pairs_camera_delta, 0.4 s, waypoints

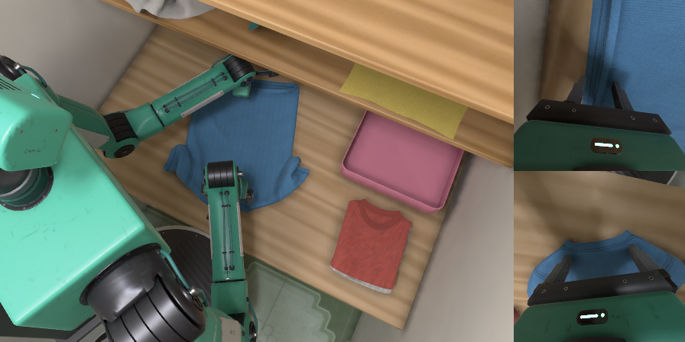R -80 76 1309, 3 31 95, -99 -12 7, 110. L -33 -270 1434, 7 3 100, -13 99 -2, 50. Base. Camera 1265, -2 -36 -93

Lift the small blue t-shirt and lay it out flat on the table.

R: position x=+0 y=+2 z=+4 | L: position x=+0 y=+1 z=+4 rotation rx=+0.1 ry=+0.2 rz=+0.7 | base forward=+0 left=+0 turn_left=+0.0
